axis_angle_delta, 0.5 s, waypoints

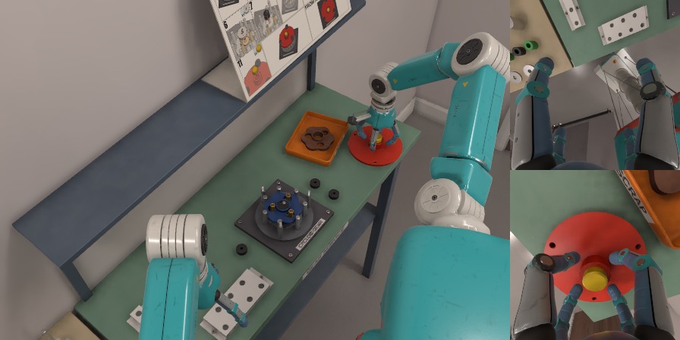R 187 -707 32, 0 0 -100, -13 -99 0, 55, tips 0 -35 123, 34 0 123, 0 34 123, -34 0 123. L 418 17 323, 0 0 -100, 0 -100 0, 126, tips 0 73 123, 73 0 123, 0 -73 123, -73 0 123. Camera 197 328 1100, 21 -61 -77, -96 -27 -5

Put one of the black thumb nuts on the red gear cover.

right position: 0.1 0.0 -0.8; rotation: -0.64 -0.63 -0.43 0.1; gripper: 5.1; thumb: 0.0 0.4 0.0; index: -0.3 0.0 0.0; middle: 0.0 -0.4 0.0; ring: 0.4 0.0 0.0
left position: 0.0 0.0 0.0
